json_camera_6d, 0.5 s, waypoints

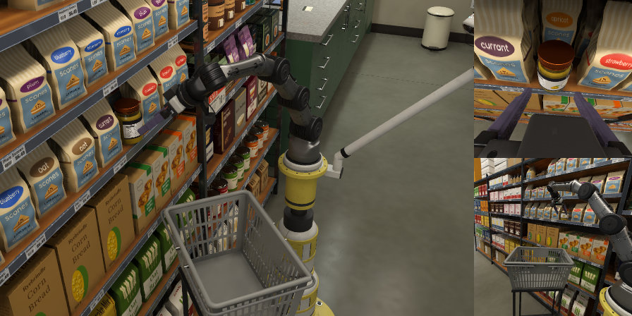R -227 -94 1432, -71 42 57, 34 -49 80, 80. Camera 1899, 1 -85 -53
{"arm": {"position": [-0.227, -0.094, 1.432], "rotation": [-0.612, -0.763, -0.208, 0.345, -0.493, 0.799], "gripper": 0.080}}

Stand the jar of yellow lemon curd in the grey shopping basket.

{"arm": {"position": [-0.299, -0.096, 1.460], "rotation": [-0.612, -0.763, -0.208, 0.344, -0.493, 0.799], "gripper": 0.080}}
